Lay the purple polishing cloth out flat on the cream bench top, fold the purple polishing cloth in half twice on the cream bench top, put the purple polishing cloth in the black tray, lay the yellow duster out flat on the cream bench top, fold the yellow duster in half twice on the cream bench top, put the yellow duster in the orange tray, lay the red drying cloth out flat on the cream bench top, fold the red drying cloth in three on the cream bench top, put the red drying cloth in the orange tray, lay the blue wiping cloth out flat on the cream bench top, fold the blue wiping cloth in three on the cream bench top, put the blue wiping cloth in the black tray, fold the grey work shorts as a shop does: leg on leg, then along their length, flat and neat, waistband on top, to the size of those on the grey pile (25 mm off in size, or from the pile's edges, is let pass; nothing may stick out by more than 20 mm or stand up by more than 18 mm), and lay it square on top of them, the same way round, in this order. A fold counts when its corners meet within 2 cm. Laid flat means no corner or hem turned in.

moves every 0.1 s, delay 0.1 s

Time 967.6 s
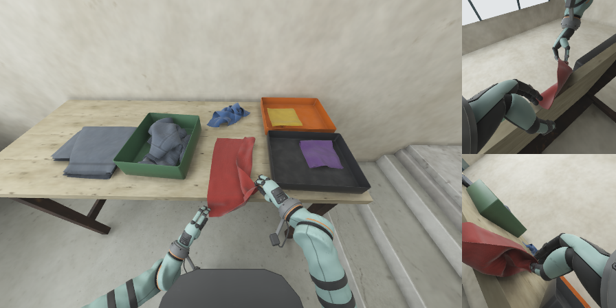C550 R523615312471577557463436567000t512534602i517546604m503547604e567625209 L478642297546537581482593468043t513489605i518432605m504433605e400615219 E500540

L512501506
L510499507
L508498507
L506497506
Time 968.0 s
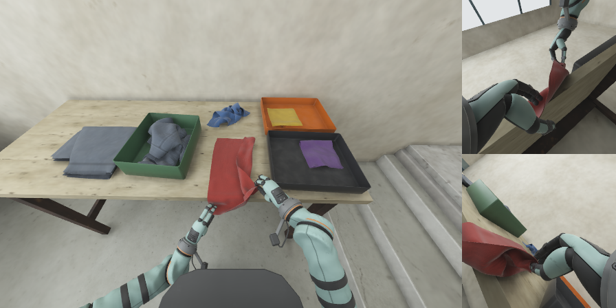C550 R523615312471577557463436567000t512534602i517546604m503547604e567625209 L484642300546534582483594471043t513489605i518432605m504433605e404618222 E500540

L503494503
L501493500500500499500
L500493499
L500492499
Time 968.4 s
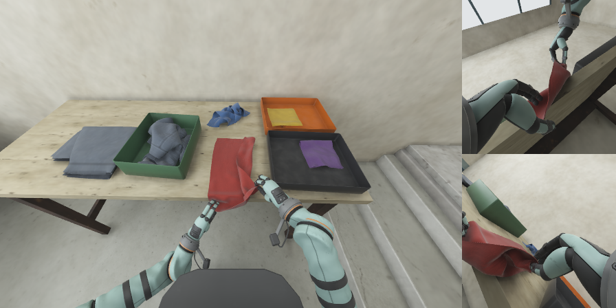C550 R523615312471577557463436567000t512534602i517546604m503547604e567625209 L485639302547534582483594471043t513489605i518432605m504433605e404618222 E500540

L500492499
L500492499
L499493499
L499496499
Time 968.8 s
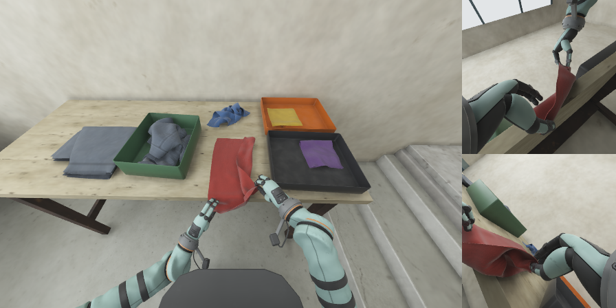C550 R523615312471577557463436567000t512534602i517546604m503547604e567625209 L485634302547534582483594471043t513489605i518432605m504433605e403617221 E500540

L500499499
hold
hold
hold
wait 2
